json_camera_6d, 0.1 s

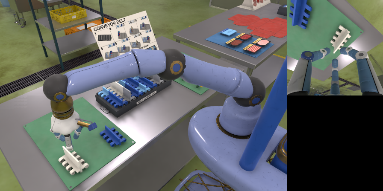R -256 154 769, -11 69 71, -68 47 -56, 31, tips 0 -23 147, 20 12 146, -21 12 146. Base. Camera 725, 0 -78 -62
{"arm": {"position": [-0.256, 0.154, 0.769], "rotation": [0.724, 0.548, -0.420, -0.681, 0.467, -0.564], "gripper": 0.031, "thumb": [0.000, -0.023, 0.147], "index": [0.020, 0.012, 0.146], "middle": [-0.021, 0.012, 0.146]}, "base": [0.000, 0.000, 0.000]}

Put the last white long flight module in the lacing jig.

{"arm": {"position": [-0.265, 0.178, 0.770], "rotation": [0.723, 0.551, -0.416, -0.680, 0.463, -0.569], "gripper": 0.031, "thumb": [0.000, -0.023, 0.147], "index": [0.021, 0.012, 0.146], "middle": [-0.021, 0.012, 0.146]}, "base": [0.000, 0.000, 0.000]}
